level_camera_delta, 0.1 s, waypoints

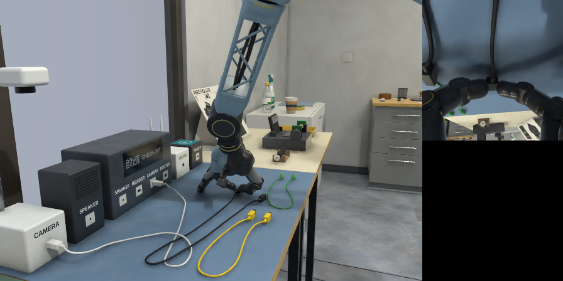R 71 362 1009, 14 84 52, -91 -10 41, 9, tips 0 -17 158, 30 105 171, 0 15 160, -30 104 172. Camera 382, 0 21 98, 100 1 0

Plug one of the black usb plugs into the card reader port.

R500488500500500500491t500509495i500492504m500488493r500493504
